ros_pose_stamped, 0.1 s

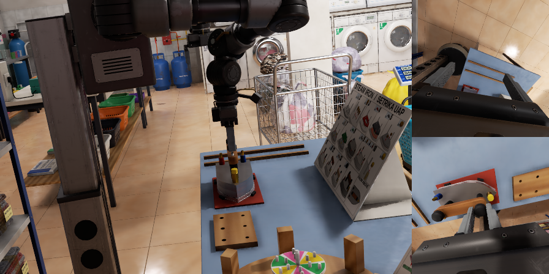R 323 -84 161, 0 0 -100, -20 -98 0, 27. L 360 401 328, 0 0 -100, 100 -2 0, 110. Base. Camera 51 -1379 582, 15 95 -28, 97 -19 -12
right_pose: {position: {x: 0.3229, y: -0.0844, z: 0.1612}, orientation: {x: -0.995, y: 0.100, z: 0.000, w: 0.000}}
right_gripper: {position: 0.0268}
left_pose: {position: {x: 0.3600, y: 0.4007, z: 0.3282}, orientation: {x: -0.715, y: -0.699, z: 0.000, w: 0.002}}
left_gripper: {position: 0.1100}
base: {forward: 0.0000, left: 0.0000, turn_left: 0.000}

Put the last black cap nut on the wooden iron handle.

right_pose: {position: {x: 0.3229, y: -0.0837, z: 0.1591}, orientation: {x: -0.995, y: 0.100, z: 0.000, w: 0.000}}
right_gripper: {position: 0.0181}
left_pose: {position: {x: 0.3600, y: 0.4007, z: 0.3281}, orientation: {x: -0.715, y: -0.699, z: 0.000, w: 0.002}}
base: {forward: 0.0001, left: 0.0000, turn_left: 0.000}
